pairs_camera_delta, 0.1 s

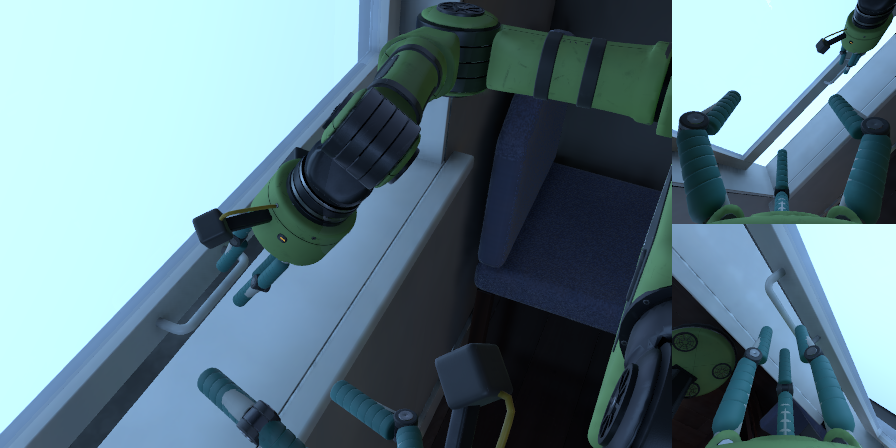R -91 52 781, -52 53 67, -75 -65 -7, 32. L -44 115 435, -65 -34 68, 76 -28 59, 102. Camera 1613, 1 -76 -65

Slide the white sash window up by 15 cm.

R: position x=+38 y=-15 z=-34 rotation rx=+0.0 ry=+0.3 rz=-0.4 grip=+40 | L: position x=+0 y=+0 z=+0
